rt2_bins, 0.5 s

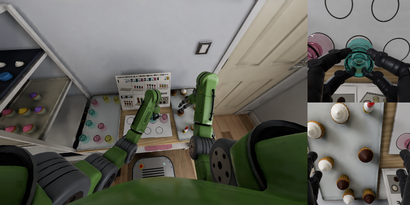R 432 -294 190, 0 0 -100, 0 100 0, 126, tips 18 -74 147, 18 74 147, -18 74 147, -18 -74 147. L 445 -34 80, 0 0 -100, 1 100 0, 21, tips 19 19 146, 18 -18 146, -18 -13 146, -18 14 146. Base. Camera 103 -8 795, 54 -5 -84, -9 -100 0

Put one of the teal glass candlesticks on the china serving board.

0 128 128 128 128 128 128 0 128 128 128 128 128 128 128 128 128 128 128 128 127 131 122 120 124 128 243 128 128 128 128 128 128 128 128 128 128 128 128 128 128 128
